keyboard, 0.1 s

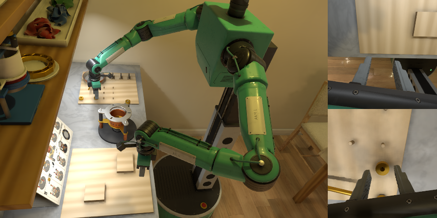R -293 969 1197, 1 100 1, 41 0 -91, 44. L 30 814 568, 0 100 0, 2 0 100, 42. Base. Camera 1015, 9 65 76, 99 -14 0

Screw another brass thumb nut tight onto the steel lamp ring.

R> f2
